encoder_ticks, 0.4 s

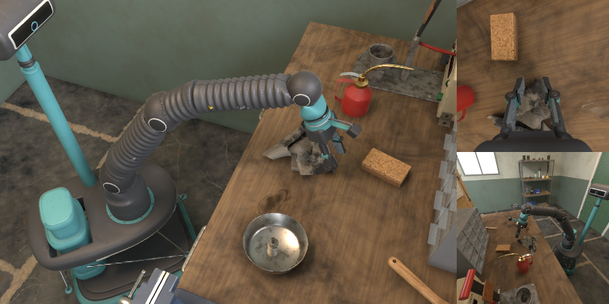R joints 37 27 46 0 82 -158, 604 -404 899, 34 -25 -91, -83 -54 -16, 32. Torso joints 148. Camera 135 -962 1804, 19 59 -78, 93 -37 -5
2464,2355,2574,2047,2982,254,32,148

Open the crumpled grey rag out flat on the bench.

2461,2401,2533,2048,3069,247,38,148
